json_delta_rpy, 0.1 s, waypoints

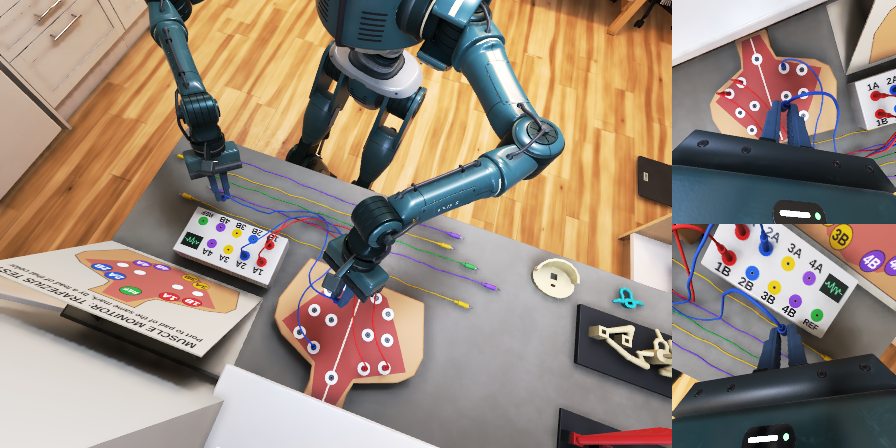R 565 -37 904, 29 25 -92, 85 -50 13, 11. L 614 336 983, 41 5 -91, -25 -95 -17, 11. Base. Camera 747 370 1632, -36 -18 -92, -58 81 6

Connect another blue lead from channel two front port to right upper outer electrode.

{"right": {"position": {"x": 7.8, "y": 54.4, "z": -7.0}, "rotation": {"roll": 13.5, "pitch": -2.8, "yaw": -7.1}, "grip": 0.00}, "left": {"position": {"x": 60.6, "y": -31.6, "z": -40.8}, "rotation": {"roll": -9.2, "pitch": -10.4, "yaw": 9.0}, "grip": 0.00}}
